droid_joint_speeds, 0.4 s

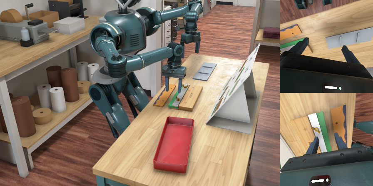R joints 83 47 -82 110 -96 98 144, 432 -198 67, 2 -6 -100, -99 -15 -1, 52. L joints 106 36 -92 112 -76 91 -124, 392 106 151, 0 0 -100, 36 93 0, 110. Torso joints 360. Base. Camera 991 -1452 760, -46 76 -46, 86 50 -3

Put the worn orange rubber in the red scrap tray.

[0.09, -0.21, -0.17, 0.33, -0.05, 0.19, 0.51, 0.44, 0.02, 0.17, 0.05, 0.11, 0.03, 0.05, -0.19, 0.00, 0.004, 0.000, 0.000, 0.000]
